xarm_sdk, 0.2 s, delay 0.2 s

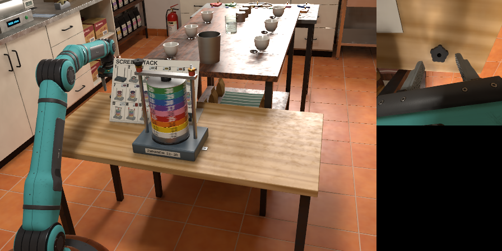R 766 594 63, 0 0 -100, -72 69 0, 64. Base. Camera -164 -1085 876, 57 66 -49, 74 -67 -6
arm.set_servo_cartesian([766.0, 594.2, 63.4, 180.0, 0.0, -133.7])
arm.set_gripper_position(497)
base.move(0.0, 0.0, 0.0)

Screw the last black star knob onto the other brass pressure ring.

arm.set_servo_cartesian([765.6, 595.0, 43.1, 180.0, -0.1, -134.9])
